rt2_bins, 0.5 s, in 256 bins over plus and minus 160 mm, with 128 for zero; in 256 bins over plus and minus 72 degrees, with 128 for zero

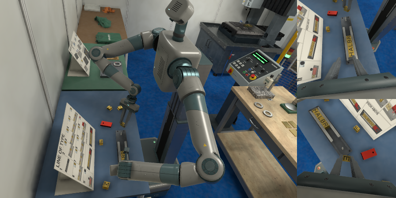R 331 67 922, 27 25 -93, 68 -73 0, 30. L 393 410 940, -3 -50 -87, -100 5 0, 46. Camera 512 930 1910, -27 -72 -64, -96 24 14

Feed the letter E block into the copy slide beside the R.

0 136 161 129 128 128 164 218 128 128 128 128 128 128 163
